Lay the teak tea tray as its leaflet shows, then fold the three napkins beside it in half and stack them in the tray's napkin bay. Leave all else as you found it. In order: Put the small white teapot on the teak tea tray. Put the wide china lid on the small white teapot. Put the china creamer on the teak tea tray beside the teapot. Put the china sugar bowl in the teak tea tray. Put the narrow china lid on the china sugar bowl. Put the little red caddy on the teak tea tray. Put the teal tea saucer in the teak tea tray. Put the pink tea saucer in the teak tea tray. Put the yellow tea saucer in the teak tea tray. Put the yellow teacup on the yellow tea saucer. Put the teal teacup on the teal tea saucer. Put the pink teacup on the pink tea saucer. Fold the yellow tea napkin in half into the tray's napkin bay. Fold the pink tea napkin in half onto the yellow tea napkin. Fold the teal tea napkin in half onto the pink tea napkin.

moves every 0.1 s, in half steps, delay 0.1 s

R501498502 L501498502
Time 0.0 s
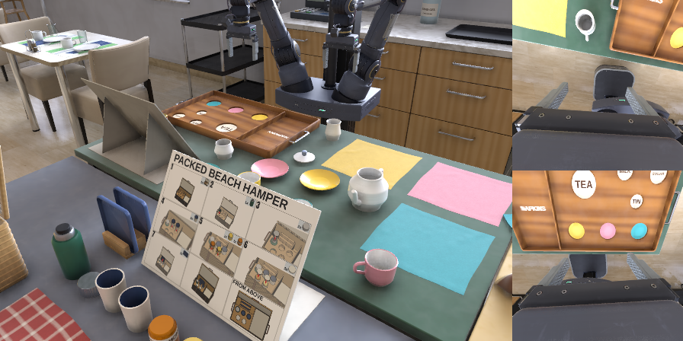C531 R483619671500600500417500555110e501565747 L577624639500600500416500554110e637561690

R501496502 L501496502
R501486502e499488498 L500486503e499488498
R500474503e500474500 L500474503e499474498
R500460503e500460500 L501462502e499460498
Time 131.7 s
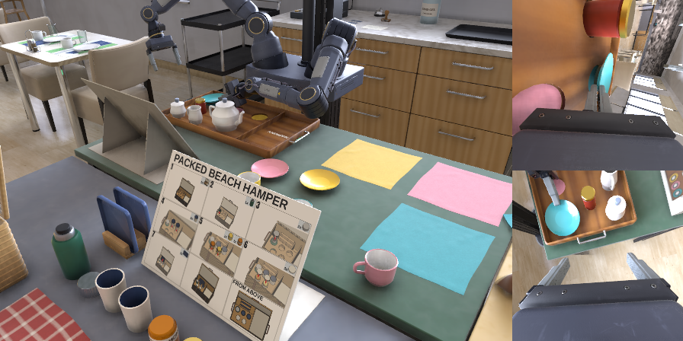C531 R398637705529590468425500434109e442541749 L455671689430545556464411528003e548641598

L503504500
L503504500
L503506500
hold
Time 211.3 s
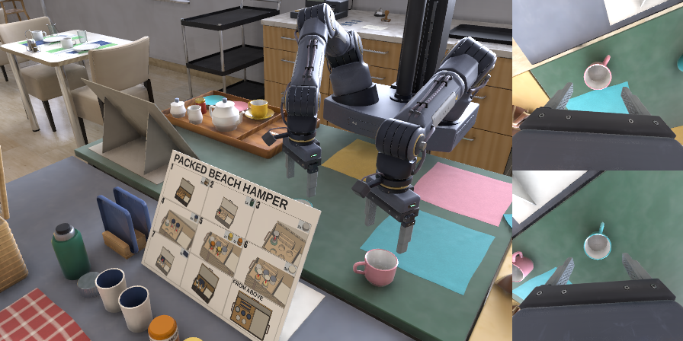C531 R527650475500600501455499590092e542563547 L568650423501600500456501590092e619573481

hold
hold
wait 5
R500500503
R500506503 L501506504
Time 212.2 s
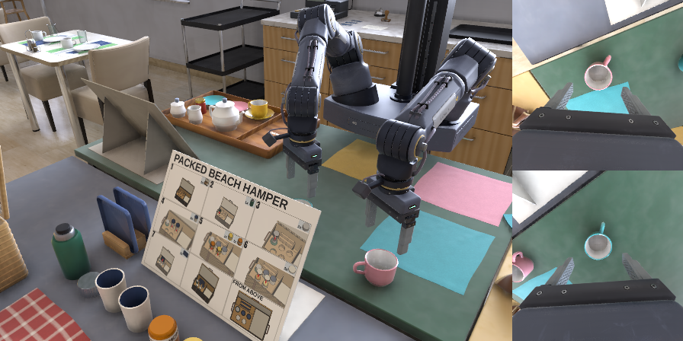C531 R527650475500600501455499589092e542563547 L568650423501600500456501590092e619573481

R500514503 L501514504
R500524503 L501524504
R500534503 L501532502500500500503
R500544503 L503544503
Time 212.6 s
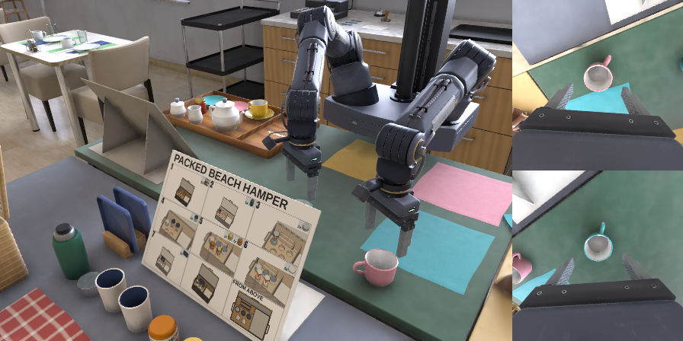C531 R527654475500600501455499589092e542565546 L568654423501600500456501590092e618576480

R498552504 L501550504
R498552504 L499554506
R498552504497500500503 L501550504498500501495
R500546503 L503546503
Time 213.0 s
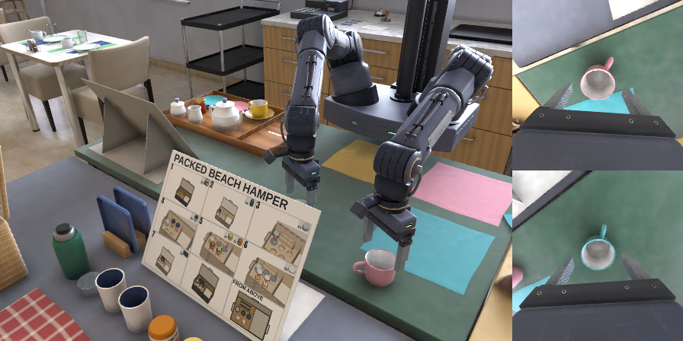C531 R526666475500600500455500589092e541571544 L568666423501600500456500590095e618581479

R500540503 L501538502
R498528501 L500528503500500500505
R500520503500500500497 L501518504
R500508503 L501508504
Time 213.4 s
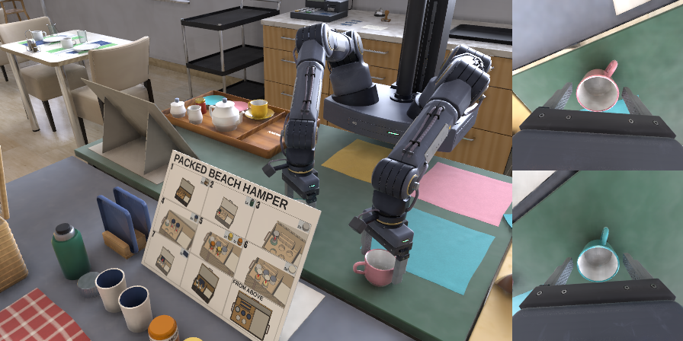C531 R526673475500600500455500589095e541575543 L568673423500600500456500590095e617585478

hold
hold
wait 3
R503500503500500500460 L501498502500500500460
R500500503500500500460 L501498502500500500460
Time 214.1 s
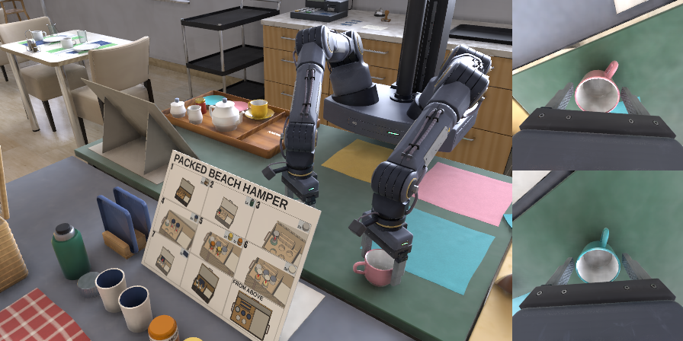C531 R526673475500600500455500589091e541576543 L568673423500600500456500590090e617585478

R500498503500500500460 L501498504500500500460
R500498503 L501498504
R503498503500500500460
R501498502500500500490
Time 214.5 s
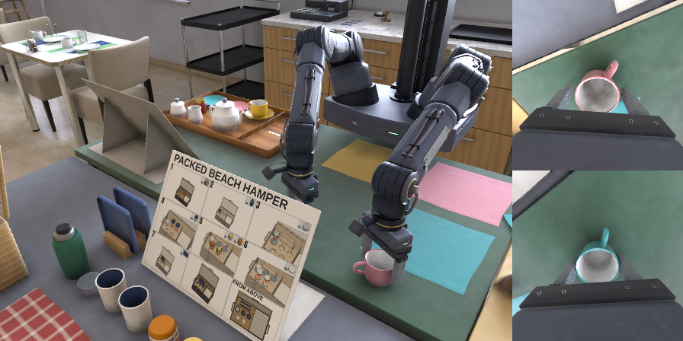C531 R526673475500600500455500589071e541576543 L568673423500600500456500590090e617585478

R501498502500500500490 L501498502500500500460
R500498503500500500490 L500498503500500500460
L500498503500500500490
L500498503498500501490
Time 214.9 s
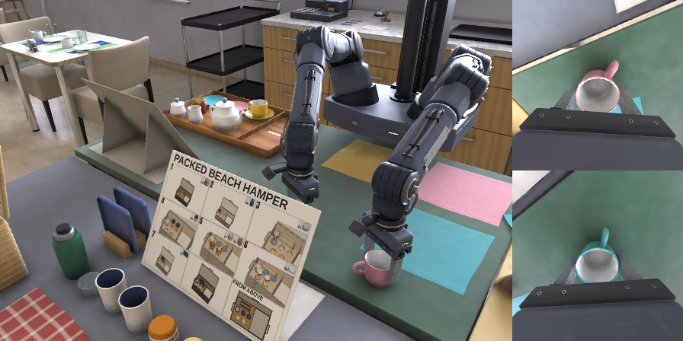C531 R526673475500600500455500589071e541576543 L568673423501600500456500590071e617586478

L500498503498500501490
hold
hold
hold
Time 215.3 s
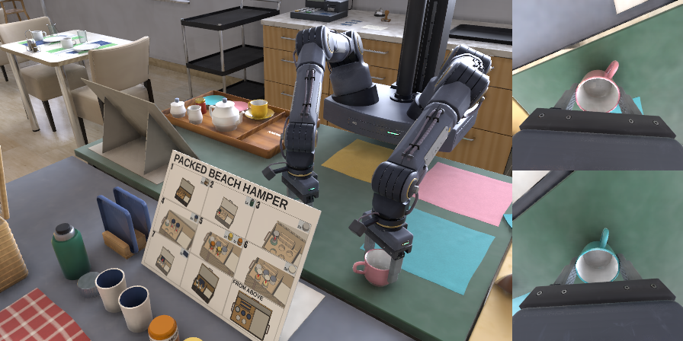C531 R526673475500600500455500589071e541576543 L568673423500600500456500590071e617585478

hold
R502488506 L502488506
R503476507 L503474507
R505458509 L505456509
R507444512 L507446512
R508434517 L511436517
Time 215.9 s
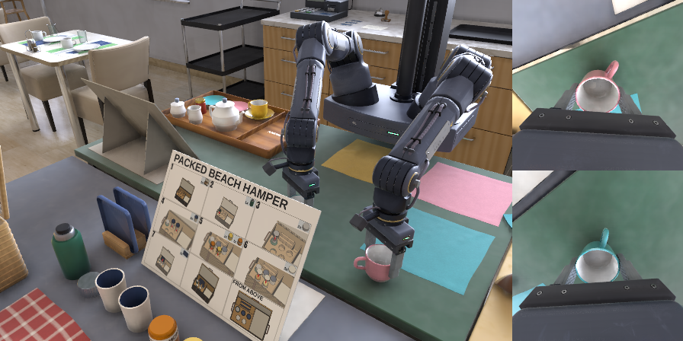C531 R527666477500600500455500590071e541570545 L569666425500600499456500590071e619578479

R508426522 L510428522
R502430532500502500500 L511430532500502500500
R496440542500506500500 L511442542502504499500
R487456554500510500500 L513456554502510499500
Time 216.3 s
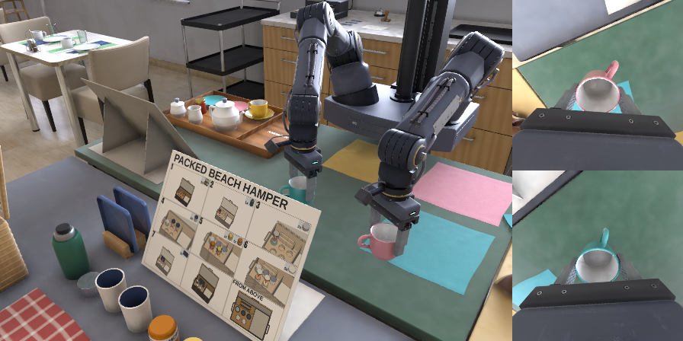C531 R528653483500600500457500590071e541557551 L571653430500600500457501590071e624565482

R482466564500514500500 L513468564500516500500
R478474572500516500500 L515478576500518500500
R475478577500516500500 L514484581500518500500
R472480580500516500500 L514488581500518500500
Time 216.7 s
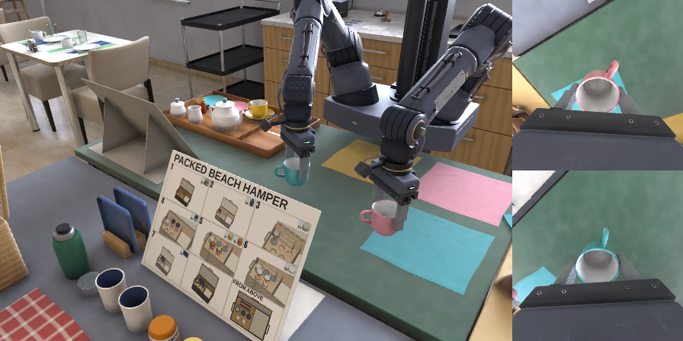C531 R523647497500600500467500594071e539546561 L574649445500600499468501595071e630552487

R473482578500516500500 L514488581500518500500
R473480578500516500500 L515486583503518500500e525464521
R475480580500516500500 L514486584503518500500e525466521
R475480580502516499500 L515488583500518500500e520468522
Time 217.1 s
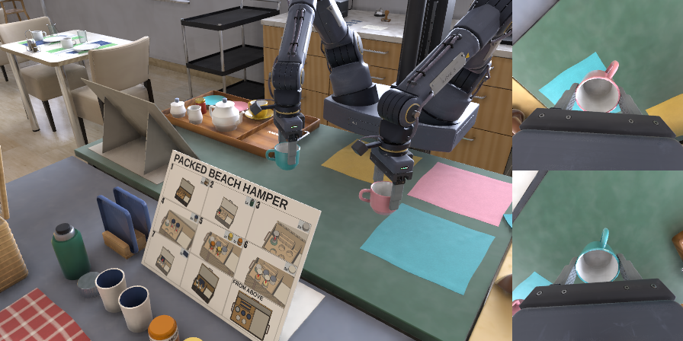C531 R518644510500600499476501597071e537537573 L577647459500600500479500598071e635544492

R472482580502516499500 L515488583500520500500
R473482578500516500500 L516488580500518500500
R472482580501518502500 L515488583502518499500
R476480579501516502500 L515488583502518499500
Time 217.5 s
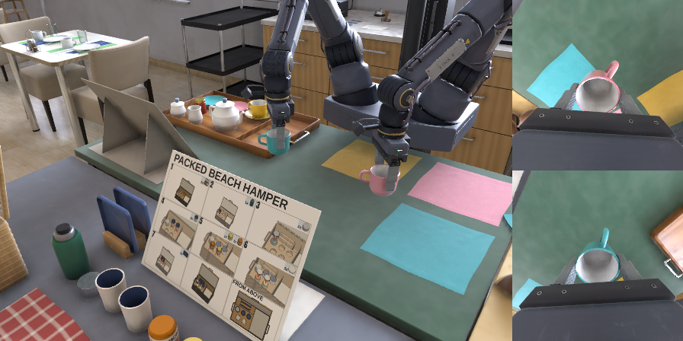C531 R512640529500600500490500599071e536531584 L580644478500600500494500600071e639537498

R475482580500516500500 L515488583500518500500
R475482580500516500500 L515488583500518500500
R479484579500516500500 L514488581500518500500
R486486578500516500500 L516488580502518499500
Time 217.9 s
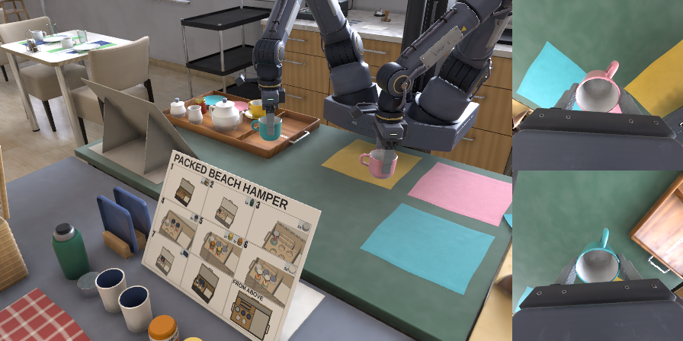C531 R507637543500600500500500600071e537526596 L583643493500600500505500600071e641531504

R492488579500518500500 L517488579500518500500
R499490581502518499500 L515488573501516502500
R505492583503518500500 L512492560501512502500
R511496581501518502500 L510494544502510499500
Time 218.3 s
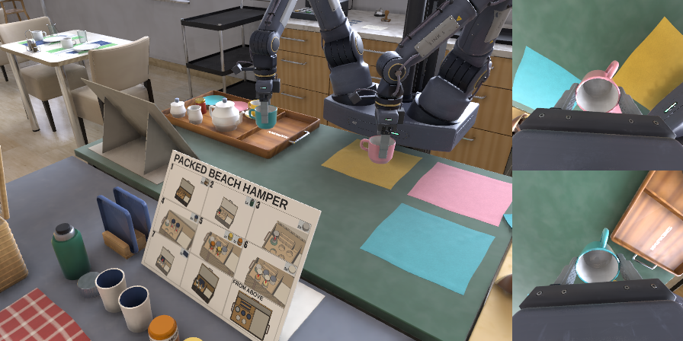C531 R506635561500600500514500599071e540522608 L586640509500600500518500598071e643527509

R515498583500518500500 L507496531502508499500
R517498584500520500500 L504496517500504500500
R517498584500520500500
R515498573500516500500
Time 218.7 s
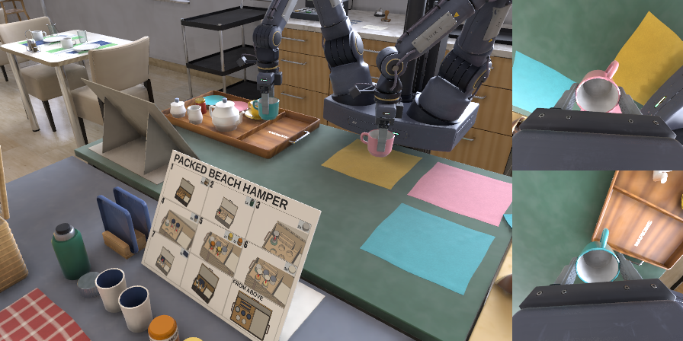C531 R509635578500600499528501596071e544520620 L586640513500600500522500598071e643527510

R512498560502512499500
R511498545502510499500
R508498532501508502500
R504498517
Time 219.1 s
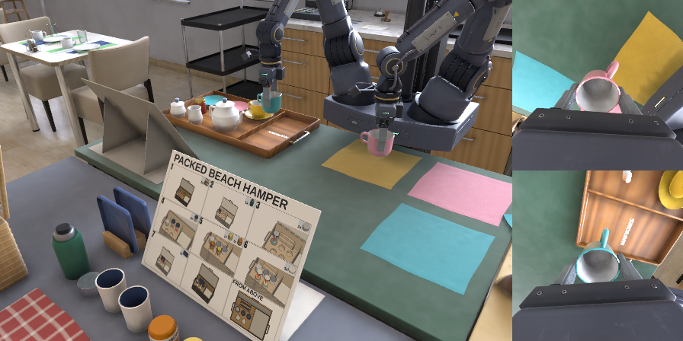C531 R511635588500600500535500594071e548519627 L586640513500600500521500598071e643527510

hold
hold
hold
hold
hold
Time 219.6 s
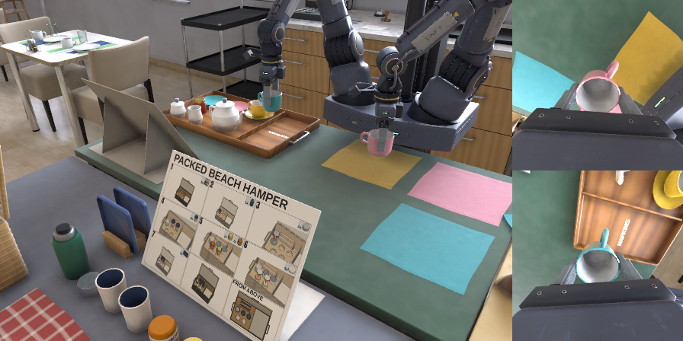C531 R511635589499600500535500594071e548519628 L586640513500600500521500598071e643527510

R504498499 L503498500
hold
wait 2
B498498500
B493491500
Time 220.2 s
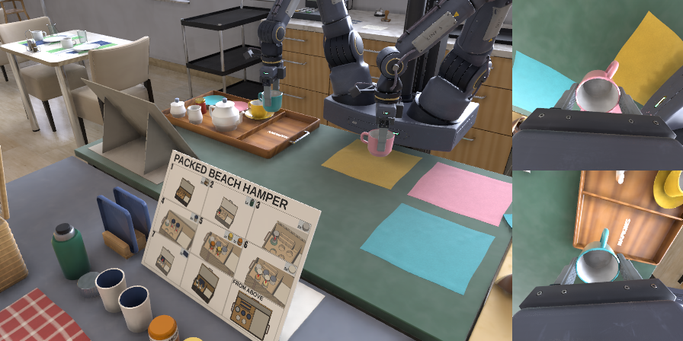C531 R511635589499600500535500594071e548519628 L587640513500600500521500598071e643527510

B486481500
B478470500
R498498507499500498500 B471461500
B465454500
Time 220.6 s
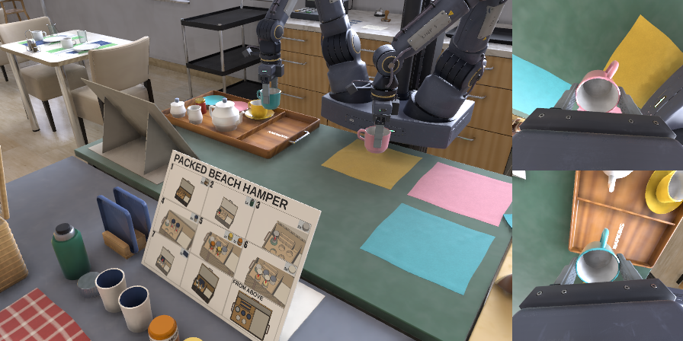C531 R508635599499600500535500594071e545519642 L584640524500600500521500598071e640527524

B462450500
B460447500
B459446500
B460447500
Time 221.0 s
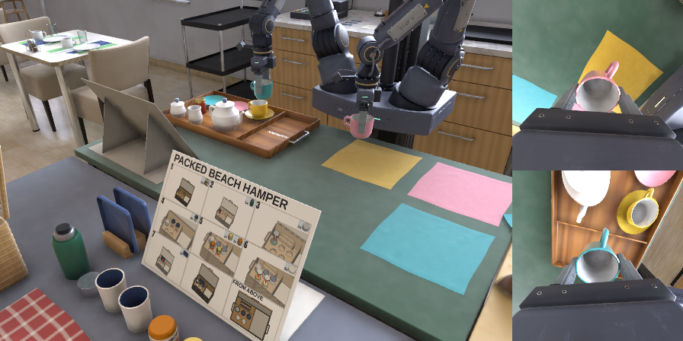C531 R502635625500600500535500594071e538519667 L577640549500600500522500598071e633527550

B463451499
B468458499
B474466500
B480474500
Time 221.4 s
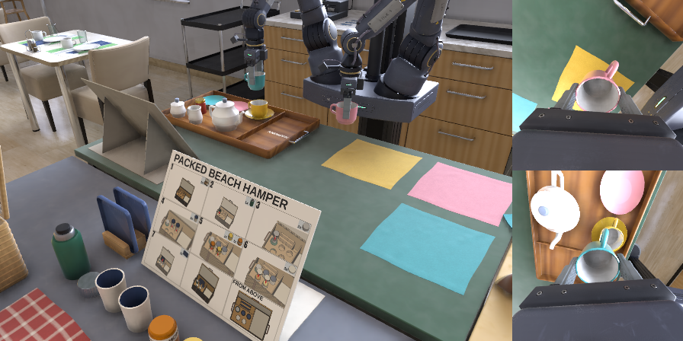C531 R495635651500600500535500594071e533519689 L571640575500600500522500598071e627527572

B489485500
B496492500
B500490500
B500479500
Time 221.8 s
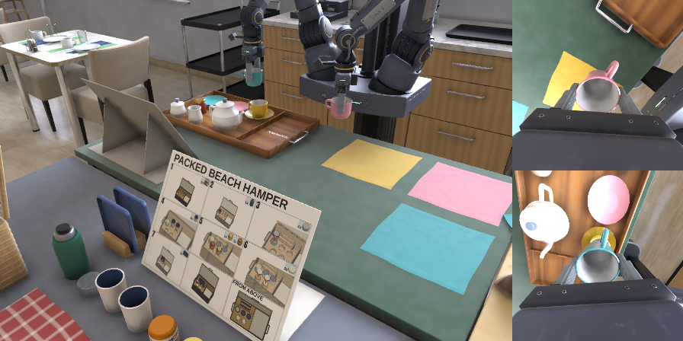C531 R494635655500600500535500594071e530519695 L569640580500600500522500598071e625527577

B499465500
B498452500
B498443500
B499437500
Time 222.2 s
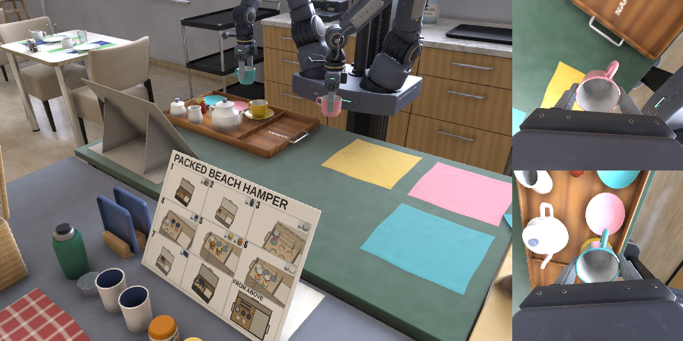C531 R480635668500600500535500594071e517519707 L555640592500600500522500598071e611527589

B499434500
B499434500
B498438500
B498443500
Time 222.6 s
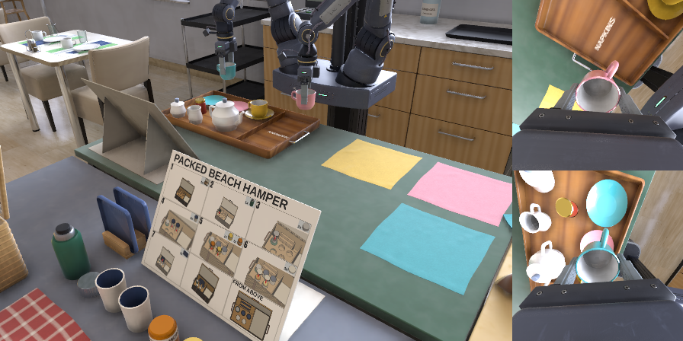C531 R458635685500600500535500594071e496519724 L534640610500600500522500598071e591527606

B499452500
B499461500
B499474500
B500488500
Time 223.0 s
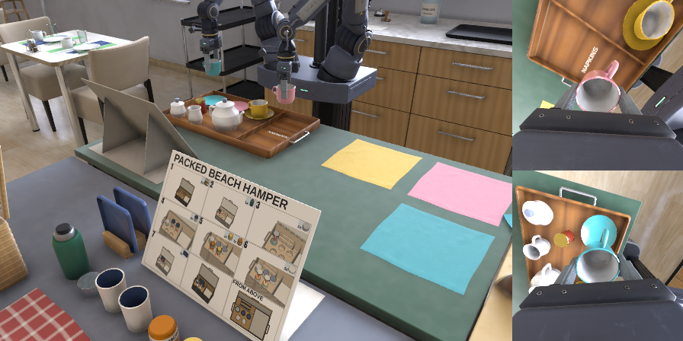C531 R446635695500600500535500594071e484519735 L522640620500600500522500598071e578527617

hold
hold
hold
hold
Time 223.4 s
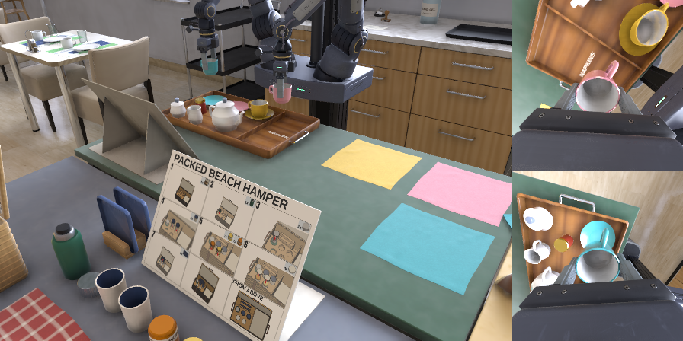C531 R446635696500600500535500594071e483519735 L522640620500600500521500598071e578527617

hold
hold
R503498500
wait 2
R501508502
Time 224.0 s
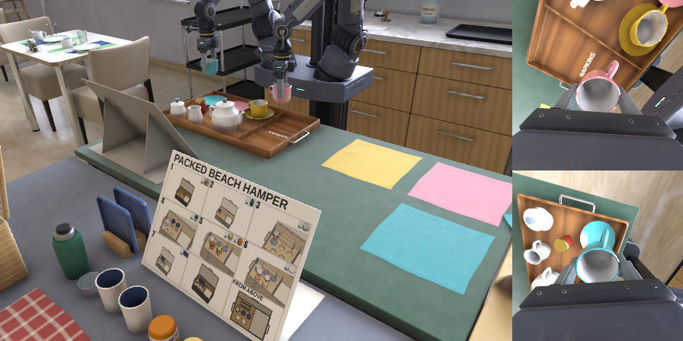C531 R446635696500600500535500594071e483519735 L521640621500600500522500598071e578527617

R501518502
R504530502
R504542502
R504554502
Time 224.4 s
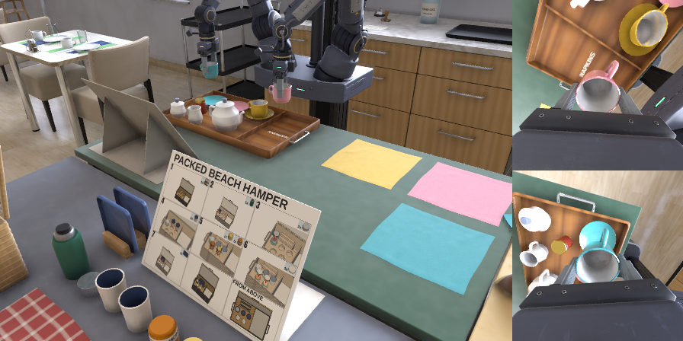C531 R446643696500600500535500594071e479520729 L521640621500600500522500598071e578527617

R504564502
R503566503
R501568502
R503558500
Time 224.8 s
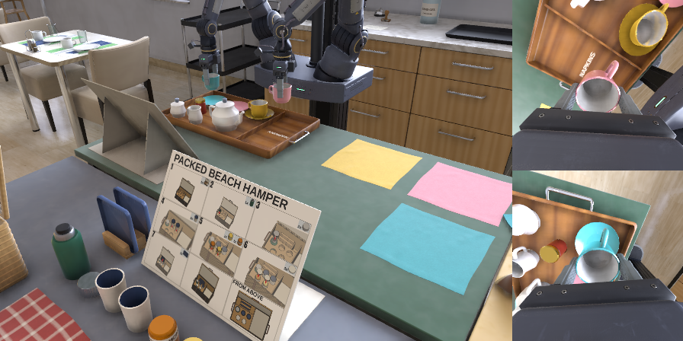C531 R446657696500600500535500594071e469525717 L521640620500600500522500598071e578527617

R503550500
R503534500
R501524502
hold
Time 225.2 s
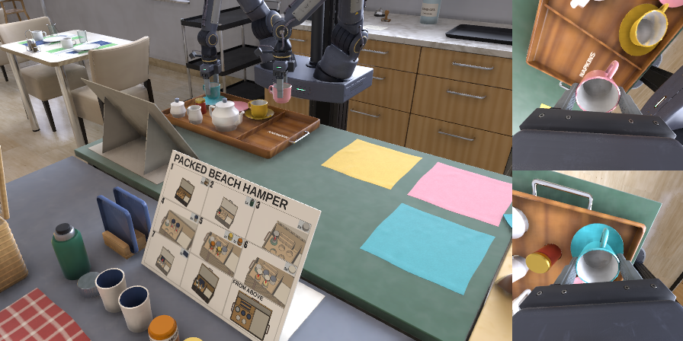C531 R446664696500600500535500594071e463530710 L521640621500600500522500598071e578527617

hold
R503498500
hold
R501498502
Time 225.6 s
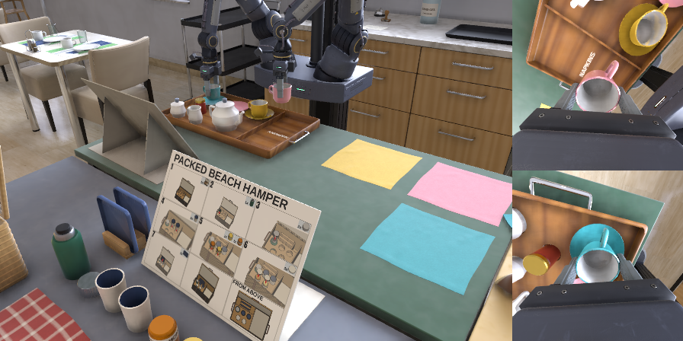C531 R446665696500600500535500594071e462530710 L521640621500600500522500598071e578527617

hold
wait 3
R503500500
R502502499
R502504499
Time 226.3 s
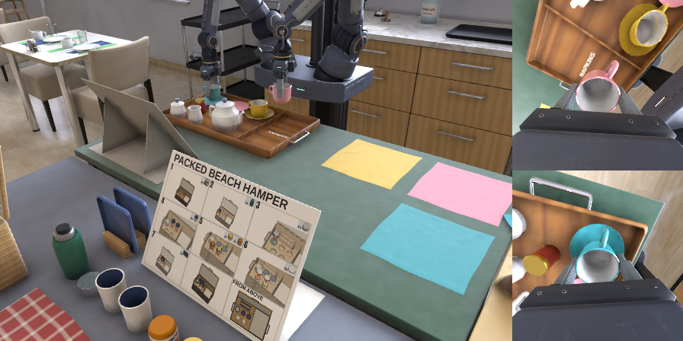C531 R446665696500600500535500594071e462531710 L521640621500600500522500598071e578527617

R500506500
R501506502
R501504502
R502504499
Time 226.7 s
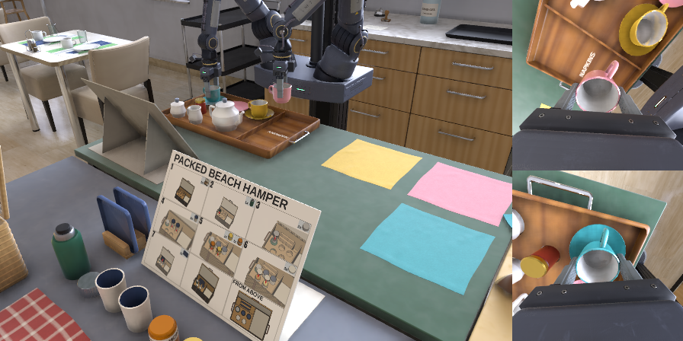C531 R446667696500600500535500594071e461532708 L521640621500600500522500598071e578527617

R502504499
R502506499
R501506502
R501506502
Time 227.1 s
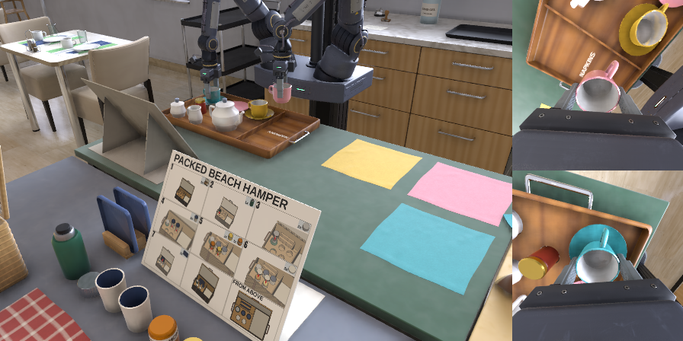C531 R446668696500600500535500594071e459533707 L521640621500600500522500598071e578527617

R501504502
R503504500
R503504500
R501498502
